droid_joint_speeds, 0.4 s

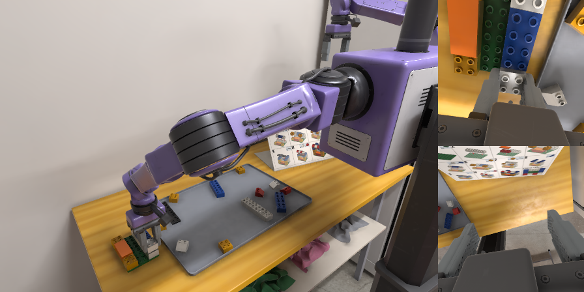R joints 127 54 75 93 65 131 172, 495 -278 474, 0 0 -100, 0 -100 0, 94. L joints 95 102 49 94 -77 -63 21, 297 596 50, 0 0 -100, 17 -98 0, 31. Torso joints 844. Base. Camera -330 700 640, 80 -42 -43, -47 -88 -2

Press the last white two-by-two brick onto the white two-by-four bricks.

[0.00, 0.00, 0.00, 0.00, 0.00, 0.00, 0.00, 0.00, 0.00, -0.02, -0.02, -0.02, 0.00, 0.03, -0.01, 1.00, 0.000, 0.000, 0.000, 0.000]
